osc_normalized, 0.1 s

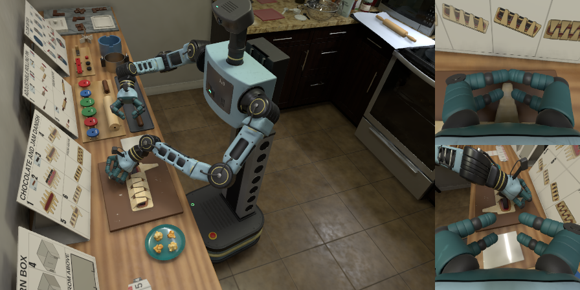R 459 -129 166, 31 81 -50, 93 -36 0, 29, tips 19 -23 109, 19 23 109, -19 23 109, -19 -23 109. L 611 14 41, 79 -15 -59, -19 -98 0, 0, tips 19 7 105, 19 -5 104, -19 -14 107, -19 14 107. Base. Camera 759 940 1076, -42 -59 -69, -86 51 8

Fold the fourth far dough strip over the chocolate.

[0.000, 0.000, 0.000, 0.000, 0.000, 0.000, 0.48, 0.000, 0.000, 0.000, 0.000, 0.000, 0.000, 0.000, 0.000, 0.000, 0.000, 0.000, 0.000, -0.024, 0.005, 0.037, -0.003, -0.029, 0.000, 1.00, 0.000, 0.000, 0.000, 0.000, 0.000, 0.000, 0.000, -0.006, 0.008, 0.000, 0.006, 0.007, 0.000, 0.000, 0.000]
